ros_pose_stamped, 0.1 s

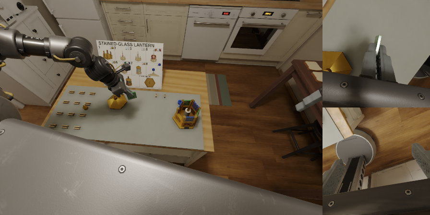R 403 -377 433, 0 0 -100, 0 -100 0, 110. L 469 277 206, 22 -34 -91, -84 -55 0, 4. Base. Head 15 59. Camera 115 18 750, 49 13 -86, 26 -97 0
right_pose: {position: {x: 0.4032, y: -0.3770, z: 0.4332}, orientation: {x: 1.000, y: 0.000, z: 0.000, w: 0.001}}
right_gripper: {position: 0.1100}
left_pose: {position: {x: 0.4692, y: 0.2771, z: 0.2062}, orientation: {x: 0.860, y: -0.467, z: 0.183, w: 0.099}}
left_gripper: {position: 0.0039}
base: {forward: 0.0000, left: 0.0000, turn_left: 0.000}
head: {pan: 0.260, tilt: 1.033}

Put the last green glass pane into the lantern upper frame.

right_pose: {position: {x: 0.4034, y: -0.3773, z: 0.4331}, orientation: {x: 1.000, y: 0.000, z: 0.000, w: 0.000}}
left_pose: {position: {x: 0.4717, y: 0.2241, z: 0.2100}, orientation: {x: 0.779, y: -0.591, z: 0.166, w: 0.125}}
left_gripper: {position: 0.0000}
base: {forward: -0.0001, left: 0.0000, turn_left: 0.000}
head: {pan: 0.258, tilt: 1.033}
